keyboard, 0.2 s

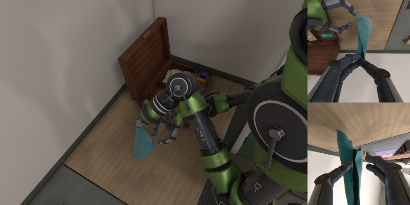R -7 808 440, -65 57 -50, 61 0 -79, 31, tips 0 -24 145, 12 24 146, -12 24 146. L -62 628 415, -36 86 35, -64 4 -77, 0, tips 0 5 147, 12 -5 147, -12 -5 149. Base. Camera 983, -3 79 61, 100 3 0

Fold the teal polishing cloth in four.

R> a8 f7 s6
